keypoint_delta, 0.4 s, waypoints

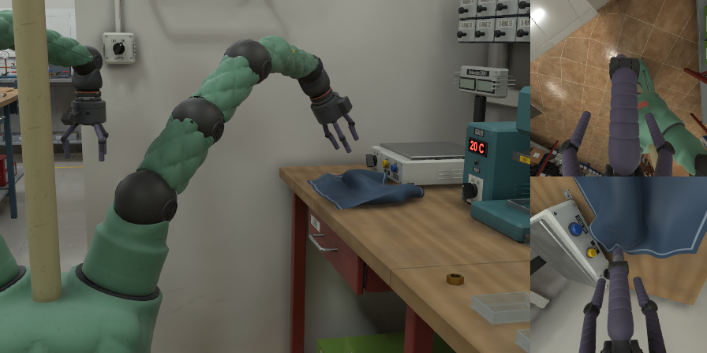R 227 277 1773, 47 85 24, -76 53 -38, 54. L -441 295 1622, 0 100 0, 98 0 18, 102. Camera 1269, 0 21 98, 100 -1 0

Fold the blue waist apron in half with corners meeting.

R493523510512498473505499490 L500499500500501500500501500
